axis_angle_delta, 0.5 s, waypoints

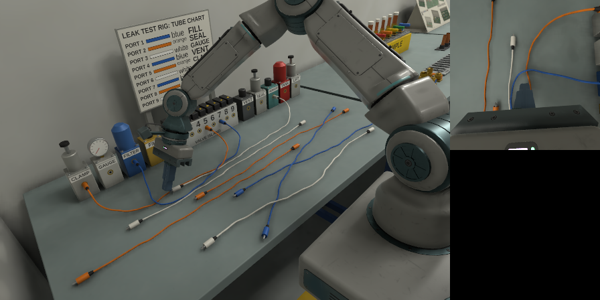R 558 266 887, -3 43 -90, 100 7 0, 0. Base. Camera -41 506 1353, 68 -51 -52, -65 -75 -12

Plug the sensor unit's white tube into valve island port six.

position: -0.2 0.7 -2.0; rotation: 0.21 -0.73 -0.65 0.1
base: 0.0 0.0 0.0
